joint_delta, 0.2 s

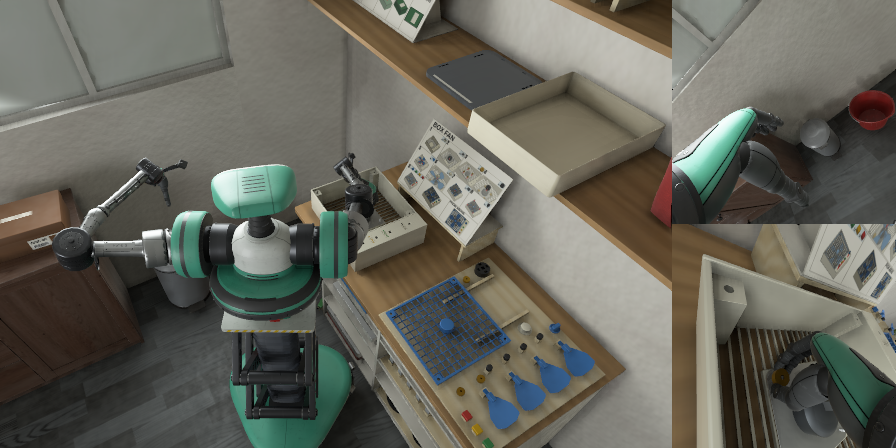R joints 76 18 -93 32 55 -89 122, 605 -333 812, 0 1 -100, -19 -98 -1, 18, tips 15 30 124, 24 61 125, 7 64 126, -9 40 59, -21 40 54. L joints 65 113 -49 136 77 -69 58, 365 405 1095, 0 0 -100, -91 -42 0, 96, tips 15 12 123, 21 -106 124, 4 -106 125, -13 -107 122, -28 -104 102. Torso joints 291. Base. Camera -839 -221 2271, 67 1 -74, 1 -100 -1

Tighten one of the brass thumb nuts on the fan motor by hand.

R499515499528497501503501t500499500i499500500m499500500r500500502l500500501 L501501501501501499500500 B500500500
